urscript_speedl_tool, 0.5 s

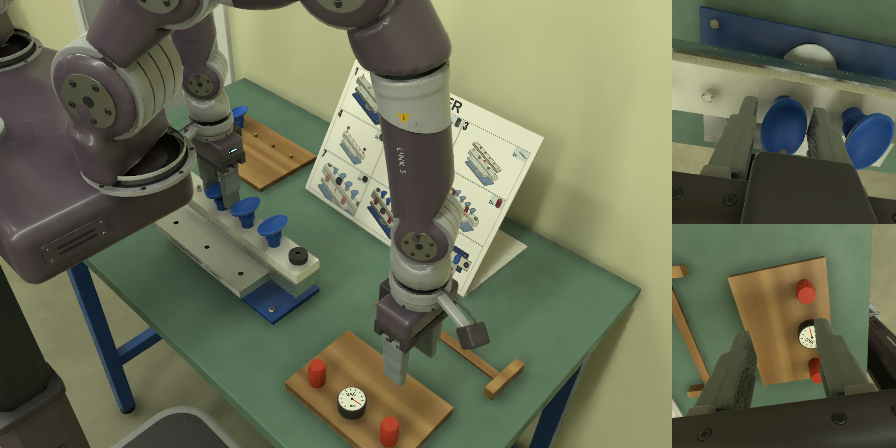R 94 665 510, 0 100 0, -70 0 -72, 50. L -196 686 878, 0 100 0, 71 0 -70, 44. Base. Camera 838, 0 65 76, 100 0 0

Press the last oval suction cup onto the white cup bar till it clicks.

speedl(in_tool([0.000, 0.000, 0.000, 0.00, 0.00, 0.00]), a=5) # right
rq_move(120) # right
speedl(in_tool([0.019, -0.001, -0.016, 0.00, 0.00, 0.00]), a=5) # left
rq_move(135) # left
set_base([0.000, 0.000, 0.000])
